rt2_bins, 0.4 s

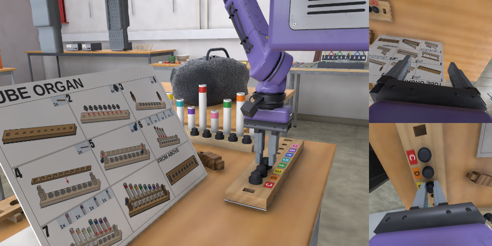R 198 -57 55, 0 0 -100, 100 7 0, 19. L 301 330 326, 0 0 -100, 0 100 0, 94. Base. Camera -26 603 330, 54 -80 -27, -83 -55 -2

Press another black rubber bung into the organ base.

0 128 129 125 128 128 128 255 128 128 128 128 128 128 0 128 128 128
